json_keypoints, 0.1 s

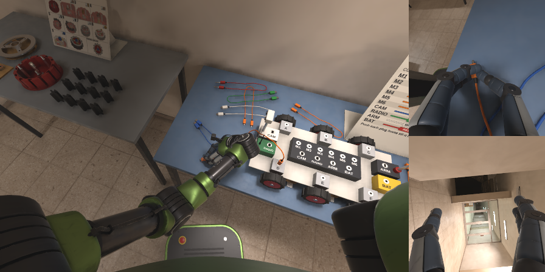R 107 -913 1271, 5 -100 3, 0 3 100, 126, tips 0 -75 146, 12 74 147, -12 74 147. L 462 -25 828, -11 68 -72, 95 -15 -29, 0, tips 0 7 144, 12 0 143, -12 -15 148. Base. Head -1 60. Camera 99 -6 1647, 50 -1 -87, -3 -100 0
{"right": {"points": [101.2, -793.2, 1266.9, 106.4, -915.6, 1198.0, 107.1, -910.5, 1344.1], "thumb": [0.0, -75.0, 145.5], "index": [11.5, 73.7, 146.7], "middle": [-11.5, 73.7, 146.7]}, "left": {"points": [475.0, -107.1, 914.6, 471.2, -26.5, 825.3, 452.3, -23.5, 831.1], "thumb": [0.0, 7.3, 144.0], "index": [11.5, -0.1, 143.1], "middle": [-11.5, -15.1, 148.0]}, "base": [0.0, 0.0, 0.000], "head": [-0.026, 1.047]}

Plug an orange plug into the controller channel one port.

{"right": {"points": [101.1, -793.1, 1267.0, 106.3, -915.5, 1198.1, 107.0, -910.4, 1344.1], "thumb": [0.0, -74.8, 145.6], "index": [11.5, 73.6, 146.8], "middle": [-11.5, 73.6, 146.8]}, "left": {"points": [474.5, -107.1, 936.1, 470.7, -26.4, 846.9, 451.7, -23.4, 852.6], "thumb": [0.0, 0.4, 141.3], "index": [11.5, 0.9, 143.0], "middle": [-11.5, 2.2, 140.9]}, "base": [-0.1, -0.1, 0.000]}
